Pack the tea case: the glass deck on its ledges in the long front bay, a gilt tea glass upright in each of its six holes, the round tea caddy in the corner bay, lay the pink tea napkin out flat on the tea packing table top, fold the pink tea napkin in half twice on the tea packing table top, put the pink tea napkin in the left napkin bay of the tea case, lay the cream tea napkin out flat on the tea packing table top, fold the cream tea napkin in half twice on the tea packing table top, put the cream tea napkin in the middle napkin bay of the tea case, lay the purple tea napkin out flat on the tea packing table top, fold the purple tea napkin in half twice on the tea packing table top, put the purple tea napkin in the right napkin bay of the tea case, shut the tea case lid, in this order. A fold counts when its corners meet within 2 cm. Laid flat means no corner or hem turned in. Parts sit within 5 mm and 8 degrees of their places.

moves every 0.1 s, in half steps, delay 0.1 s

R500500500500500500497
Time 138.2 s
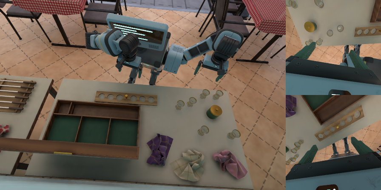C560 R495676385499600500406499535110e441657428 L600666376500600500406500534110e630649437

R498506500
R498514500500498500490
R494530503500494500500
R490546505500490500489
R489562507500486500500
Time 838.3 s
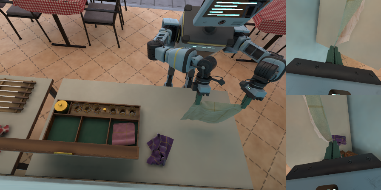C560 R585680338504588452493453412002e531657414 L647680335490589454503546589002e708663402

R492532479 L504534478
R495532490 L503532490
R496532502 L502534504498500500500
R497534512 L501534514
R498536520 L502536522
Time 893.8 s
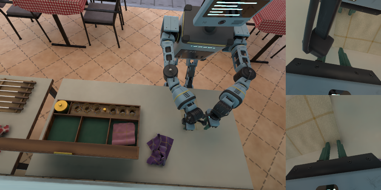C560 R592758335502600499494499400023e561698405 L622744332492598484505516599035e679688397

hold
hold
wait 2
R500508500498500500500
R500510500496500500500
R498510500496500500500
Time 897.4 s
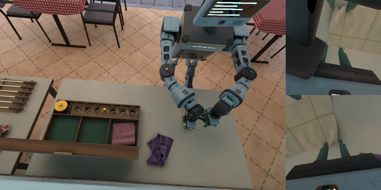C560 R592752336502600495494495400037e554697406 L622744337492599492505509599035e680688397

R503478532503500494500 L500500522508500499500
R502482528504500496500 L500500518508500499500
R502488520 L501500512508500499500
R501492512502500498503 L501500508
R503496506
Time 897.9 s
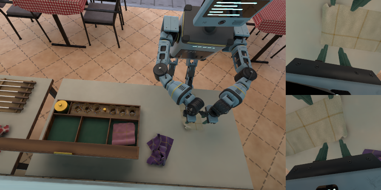C560 R593746344506600497494497400038e544698407 L622744342493600500505500600035e681689397

R502500502502500500495
hold
hold
hold
hold
B497499500
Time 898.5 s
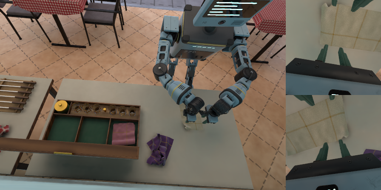C560 R593745345507600498494498400035e544697407 L622744343493600500505500600035e681689397

B486498500
B472496500
B458494499
B449493499
R498498504 B443492499
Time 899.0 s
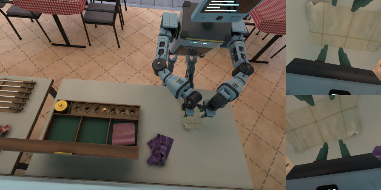C560 R592746359507600498493499400035e543697418 L621744356493600500506500600035e680689408

B443492499
B447492499
B455493500
B467495500
B481497500
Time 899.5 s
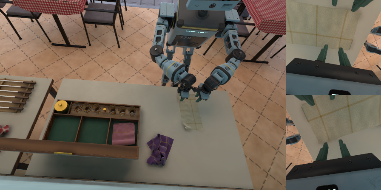C560 R589745388507600498493498400035e540698448 L618744386493600500506501600035e677689438

hold
hold
hold
hold
hold
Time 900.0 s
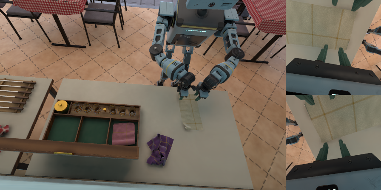C560 R588746390507600498493498400035e540698452 L617744388493600500506500600035e676689442

hold
hold
R502504500 L500502500
R504506500 L502506502
R508510499 L506512503
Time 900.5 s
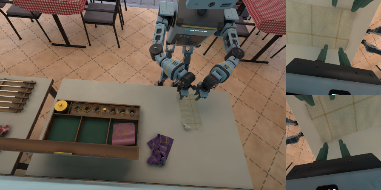C560 R589746390507600498493498400035e540698453 L617745388493600500506500600035e677689442

R512514499 L508518505
R514518501 L508522505
R514522501 L509524507
R510522499502498500500 L508526505
R510524499 L508528503
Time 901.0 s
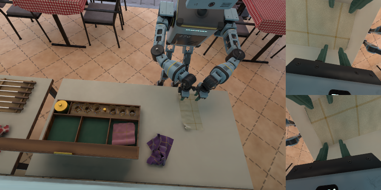C560 R592751390507600499494499400035e543700452 L620751390493600500506500600035e680693443

R506522499500500500500 L504526502
R502520500 L500522502
R498514500 L498514500
R498510500 L498508500
L500504500
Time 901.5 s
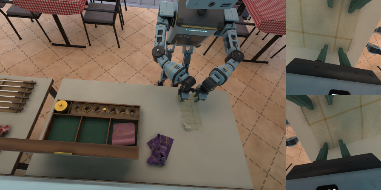C560 R593756390507600499494499400035e545702453 L620756390493600500506500600035e680695443

hold
hold
hold
R500504500 L500502500
R500510500 L500510500
R502516500 L500514500
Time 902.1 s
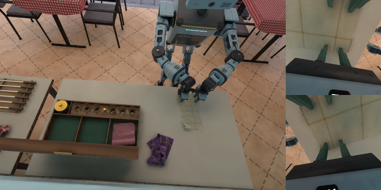C560 R593757390507600499494499400035e545703453 L620757390493600500506500600035e680696443

R502516500 L498516500
R500514500 L500512500
R500512500 L500512500
R500510500
R500508500 L500510500
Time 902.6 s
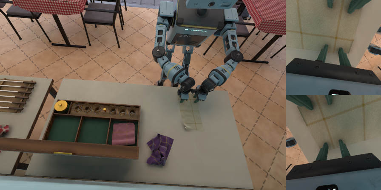C560 R593758390507600499494499400035e545704453 L620758390493600500506500600035e680697443

L500508500
hold
R500506502 L500506502
R500506504
R503506508 L503506506
R503506514 L505506512
R504506518 L506506518
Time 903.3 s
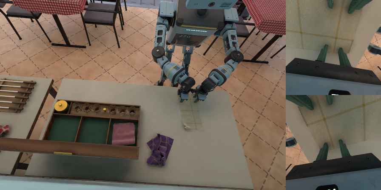C560 R593758391507600498494499400035e544704453 L620758390493600500506500600035e681697443

R506506520 L506506520
R506506522 L506508520502498500500
R506506524 L508508519
R506506524 L508506521
R508506523 L508508521
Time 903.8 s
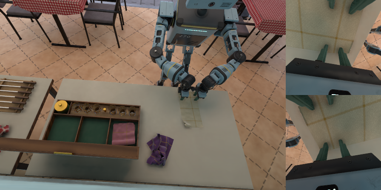C560 R594758397506600498494499400035e540706455 L622758396493600500505500600035e687697443

R506506522 L508508521
R506506522 L508506521
R506506524 L508508521
R506506524 L508508519
R506506524 L508506521
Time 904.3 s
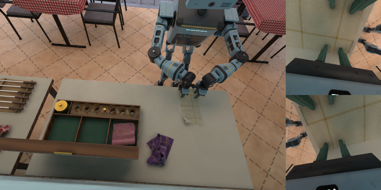C560 R596758402506600498494499400035e538707456 L623758401493600500505500600035e691698444

R506506524 L508508521
R506506522 L508508521
R506506522 L508508521
R506506522 L508508519
R506506520 L508508519
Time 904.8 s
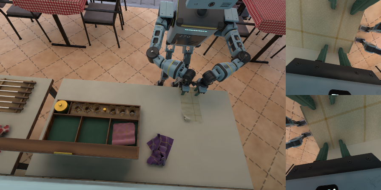C560 R598758408507600498494499400035e535709457 L625758406493600500505500600035e697699445

R503506516 L505508516
R503506512 L505506510
R501506506 L503508506
L502508504
hold
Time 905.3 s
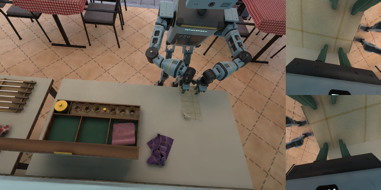C560 R599758411507600498494499400035e534710457 L626758409493600500505500600035e698699445

hold
R500502502 L502502502500500500500
R500496502 L502496502
R500484500496500500500 L500484500498500500500
R500470498494500499504 L498472500496500500505
R498466502492500499500 L498468504492502501500
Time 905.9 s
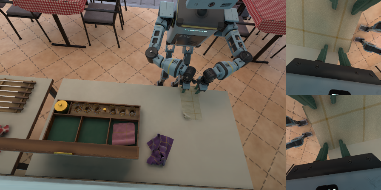C560 R599756411507600497494497400037e534710457 L626756409492600499505501600035e699698445

R499472506488500501500 L501470508488502501500
R499482512478500502500 L503480512480500500500
R499492516472500502500 L501492516474500500500
R500498518470500503500 L500498518470500503500
R500498518470500503500 L502498518468500503500
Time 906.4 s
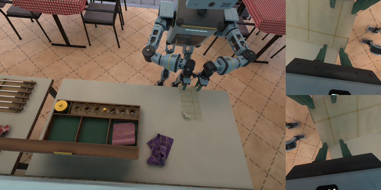C560 R598751415506597475494476403039e526709460 L626750413492597478506522597040e705695446

R500500518470500503500 L502500520470500503500
R500502518468500503500 L500500520470500503500e514498505
R500502518468500503500 L500498518468500503500
R500500518470500501505 L500498520468500501504
R500500518470500501500 L500500520470500501500
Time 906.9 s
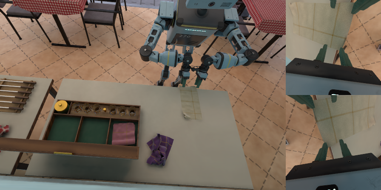C560 R598751419504587450495450413040e522711462 L626749417490587453505548588040e709695447

R498498518470500503500 L500500520470500503500
R500498518468500503500 L502502518468500503500
R500502518468500503500e497512506 L503504516468500503500
R499508516470500503500 L501506514470500501500
R499510512470500503500 L499510512470500501500e484520499
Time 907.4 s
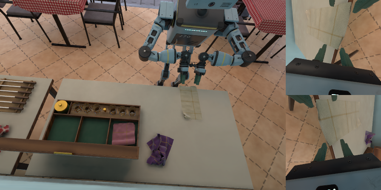C560 R598751424503566425496425434044e519716466 L626750423489568427504573568044e708702448

R499512510468500503500 L499512512468500503500e482520500
R499514508468500503504 L501514512468500503505
R501516510468500503500 L501516510468500503500
R503516510470500503500 L501514508468500503500
R501516508470500501500 L501516508470500501497
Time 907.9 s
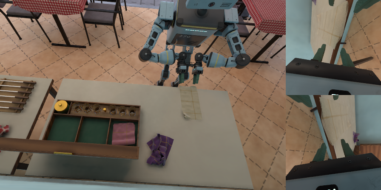C560 R598755427502542409497409458048e521723469 L626754426487543411502590543049e703709449

R500516504468500501500 L501516506470500501500
R500516502468500503500e515520507 L498518502468500503500e481540512
R502518502468500503503e516518505 L500520500468500503500e488550519
R502518500468500503500 L500518500468500503500e494554525
R502516500470500503495 L498516500468500503500e494552527
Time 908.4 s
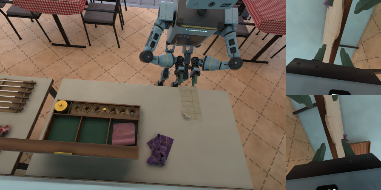C560 R598759427501516401499401484051e524728471 L626758427487517402501598518046e699718451

R500510498470500503500e513528517 L498512498470500501500e496548526
R498506496468500503500e508536525 L500508496470500501500e498542526
R500506496468500503500e506536528 L502504496468500503500e500538524
R500504496468500501500e510532525 L502502496468500503500e498536524
R499502494470500501500 L499502494468500503500e498534524
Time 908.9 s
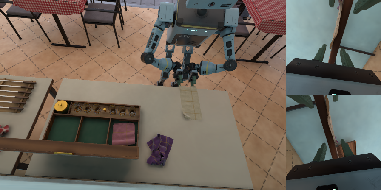C560 R598761426501483401500401517046e528738477 L626761426487485402499599485046e698732460

R499502492470500503500e513522515 L499500492470500503500e496532524
R499500488472500502500e512524519 L499500488474500502500e498528522
R499500486476500502500 L499500484476500502500e498524520
R499500488484500501500 L499500486482500500500e497518514
R499498492490500501500 L499500492490500499500e501510510
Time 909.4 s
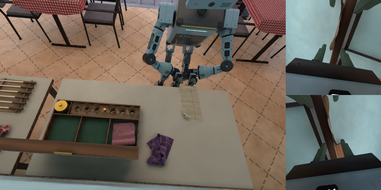C560 R598761423502460408502408540046e531742480 L626761422488462408498592462046e697740465

hold
hold
hold
R500496498504500500503 L500496498504500500503
R500490498508500499497 L500490496508500499500e516500505
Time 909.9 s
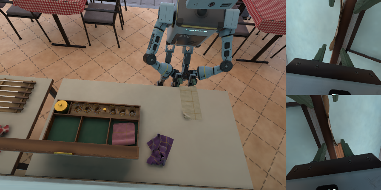C560 R598761423502459409502409541047e532742479 L626761422488460409498592460046e697740466

R500488498510500499500 L500486496508500499496e521502508
R500488496510500499500 L502486498508500501494e519500506
R500488496508500499500 L502486496508500499500
R500488496508500499500 L500488496510502499500
R500488496510500499500 L500488496510500499500
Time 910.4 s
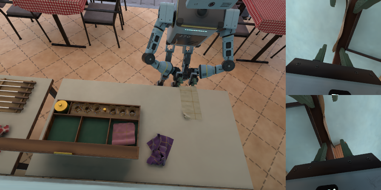C560 R598757422501468405501405533043e529740478 L626757421487469406498595469043e702739467

R500488496510500499497 L502488496508500499497
R500488496508500499507 L500488496508500499500
R499488494508500499494 L500490496508500499495
R500494496508500499500 L500496498508500499500
R500502498506500499494 L500502498508500499494
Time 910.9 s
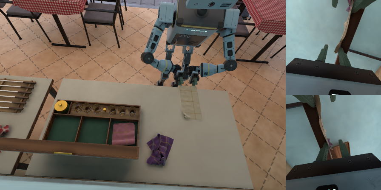C560 R598755421501475403501403525035e526738478 L626754420487476404499597476035e704737466

R500506498506500501500 L500506496506500499500
R500506498506500499494 L500508496506500499494
R500506498506500499500 L500506498506500499500
R500508498506500499494 L498504500506500501494
R498506498506500499500 L498506498506500501500
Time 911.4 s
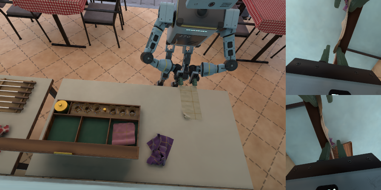C560 R598756420501481402501402519017e526738478 L626755419487483402499599483017e705737466

R498506498506500499495 L500506498506500499495
R500506498506500499500 L500506498
R500506500506500499494 L500506498506500499494
R500506500506500499496 L500506498506500499494
R500506498506500499495 L500506500506500499500
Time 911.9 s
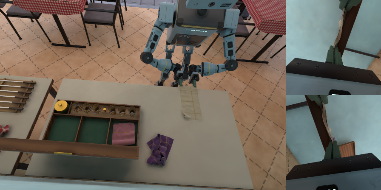C560 R597758420501486401500401514002e525738478 L626757419487488402499599488003e705737466

R502506498506500499500 L500508500506500499500
R502506498 L500506500506500499500
R502504500502500500500
hold
hold
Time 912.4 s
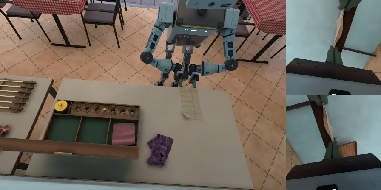C560 R598759420501490401500401510002e525738478 L626758419487492401499600492003e706737467

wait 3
R500500500
R500496500504498500500 L500496500502500500500
R500488502506498499500 L500490500506500499500
R500478502510500499500 L500478502510500499500e507484489
R500470502516502499500 L500470502514500499500
R500462502522502500500e487476485 L500464502522500498500
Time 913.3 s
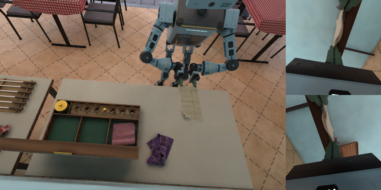C560 R598756420502496400499400504002e523736478 L626755419487497401500600497003e707735465

R500460504526500500500e487472483 L500462504528500498500
R500458504528500498500e489474485 L500458504530500497500
R500458504530500497500e493476485 L500460504530500499500
R500460504530500497500e496476482 L500462504530500499500
R500460504530500497500 L500462504530500497500
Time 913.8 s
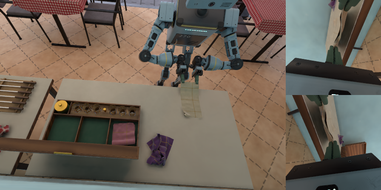C560 R598744421502522402498402478002e520728473 L626744420487524404501597524003e710728461

R500460502530500497500 L500460504528500498500
R500460502530500497500 L498458504528500498500
R500458504528500498500 L500456504528500498500
R501458506528500498500 L502456504528498498500
R503458506526500500500 L502454504526498498500e484470477
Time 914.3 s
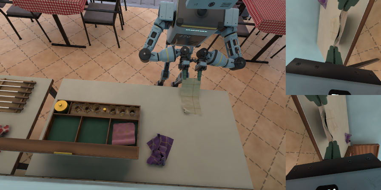C560 R598733422502548412497412452002e522722468 L626733421488549414503587549003e707722456

R502458504524500500500 L501456506524500498500e482468477
R500456504524502498500e516466475 L501454506524500500500e482470479
R501454506524502498500e512454473 L501454506524500500500e484460477
R499454506524500498500e508444473 L501454508524500498500e488446475
R499454508526500498500e504440476 L501454508524500498500e490440475
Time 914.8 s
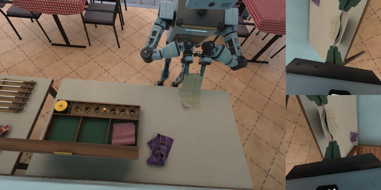C560 R598721424503566425495425434002e526711461 L626720423488568427504573568003e703711449

R501454508526500498500e504436478 L501454506524500498500e490438479
R501452508524500500500e504436482 L500454504524500498500e492436483
R501454508522500500500e501438486 L500454504522500498500e495436486
R501454506518500498500e499438490 L499452506520500498500e497436488
R501454506516500499500e497440494 L499454508518500498500e499438490
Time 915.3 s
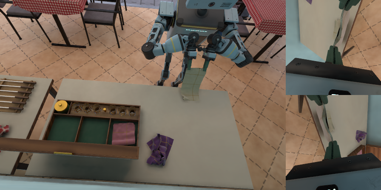C560 R598708426503581442495442419002e526693456 L626707424490582444505557582003e701694445

R500452504516500499500e498438496 L501452506516500501500e501438494
R501454506516500499500e498438498 L503454506514500501500e504440500
R501454506516500499500e496440502 L505456508514500499500e504444500
R501454506516500499500e498440504 L503456508516500499500e500444502
R501454506516500499500e499444506 L501456506516500499500e502444504
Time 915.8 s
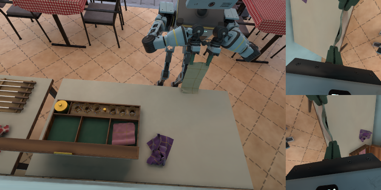C560 R598696428504588453494453412002e526680455 L627696426490589455505546589003e702680444

R501456506514500499500e499442506 L498458504514500499500e504440506
R501466506512500499500e501452510 L500468504512500499500e505450508
R500474504508500499500e499462508 L500476504e503464508
R500484502e499474506 L500486502504500500500e501476506
R500494502502500500500e498488504 L498492500e498486502
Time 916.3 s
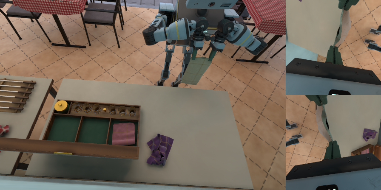C560 R598686429505593464494464407002e526665458 L627686428491594466505535594003e702666446

Le500492502
hold
hold
hold
hold
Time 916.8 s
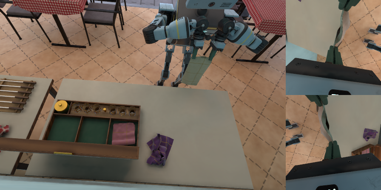C560 R598685430505593465494465406002e526664458 L626685428491594467505534594003e702665447

hold
hold
hold
hold
hold
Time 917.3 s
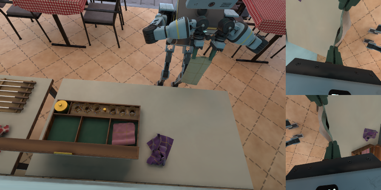C560 R598685430505593465494465407002e526664458 L626685428491594467505534594003e702665447

hold
hold
hold
hold
hold
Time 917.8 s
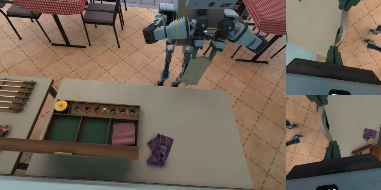C560 R598685430505593465494465407002e526664458 L626685428491594467505534594003e702665447

hold
hold
hold
hold
hold
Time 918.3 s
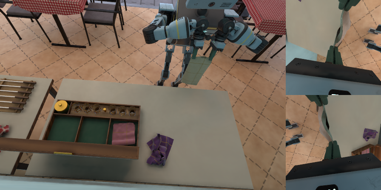C560 R598685430505593465494465407002e526664458 L626685428491594467505534594003e702665447

hold
R500504498 L502504498
R499510494e492492505 L502510496e506496503
R499518492e489486509 L499518494e513484507
R499522490e487486509 L499520492e513480509
R499524486e491488509 L499522484e510486505
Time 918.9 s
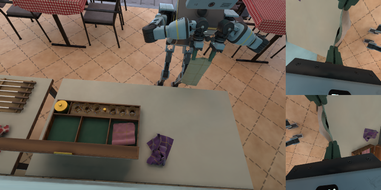C560 R598688428505593465494465407002e524662459 L626688427491594467505534594003e704662448

R498522478e494496504 L498520478502500500500e506496501
R495514470502500500500 L497512470
R495508464504500500500 L497504466502500500500
R497502462 L495502462502500500500
R499500462502500500500 L497502460504500502500
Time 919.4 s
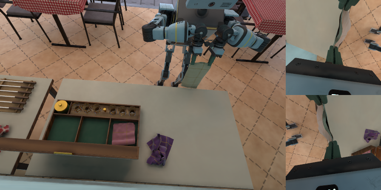C560 R598692422505594466494467406002e524662459 L626691420491594468505533594003e704662448

R497500462502500500500 L497502462
R497502462502500500500 L499502464502500500500
R497502462502500500500 L499502464
R497502464502500500500 L499504462502500500500
R499508466502500500500 L499508464502500500500
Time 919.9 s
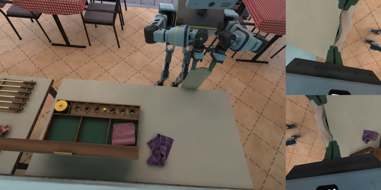C560 R597692410505595469494469405002e528664457 L625692409491595471505530595003e700664446

R499514466 L499516468
R497522468 L496522472500500500500
R496526472502500500500 L494524474
R498526474 L496526472500500500500
R500524474e506506497 L500526472502500500500
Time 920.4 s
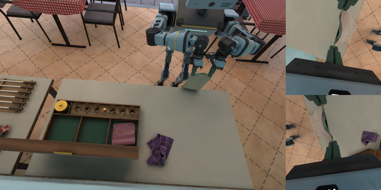C560 R596697402505595470494471405002e530666456 L625696401491596472505529596003e698667445

R500526474 L500526472e492510497
R500526474 L497528470e492508497
R500528474 L497526470
R498530472502500500500 L498528472
R498528472e513522493 L500526472
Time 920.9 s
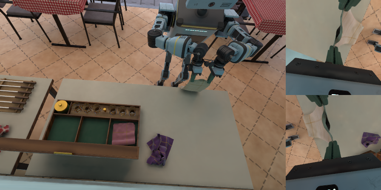C560 R596705394505595471494471404002e534670454 L624704392491596473505528596003e694671444

R500528472e515522493 L500526474502500500500
R500526472e514518495 L498526474
R497526470 L498528472e484526495
R498526472 L498528472e484524495
R498528474502500500500 L498528472
